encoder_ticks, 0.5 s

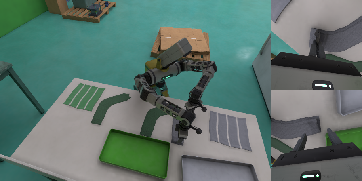R joints 120 20 -123 49 -55 94 -28, 575 -215 892, 0 0 -100, 76 -64 0, 70. L joints 123 4 -111 75 -56 89 -123, 450 -3 862, 1 12 -99, -11 -99 -12, 5. Torso joints 182. Base. Camera 853 -671 1822, -60 30 -74, 46 89 0
3414,2274,653,2603,1421,3116,1729,70,3451,2088,782,2906,1406,3055,652,5,182,0,0,2048

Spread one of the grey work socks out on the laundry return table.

3414,2275,653,2605,1421,3115,1730,70,3411,1915,745,2772,1394,3095,673,25,183,0,0,2048
